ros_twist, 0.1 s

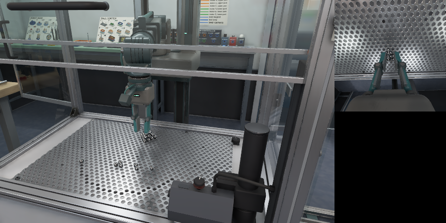R 623 158 56, 0 0 -100, 0 -100 0, 19. Camera 1221 408 382, -88 -25 -39, -27 96 0

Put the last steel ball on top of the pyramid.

twist: {linear: {x: 0.178, y: -0.138, z: 0.017}, angular: {x: 0.00, y: 0.00, z: 0.00}}
gripper: {position: 0.019}
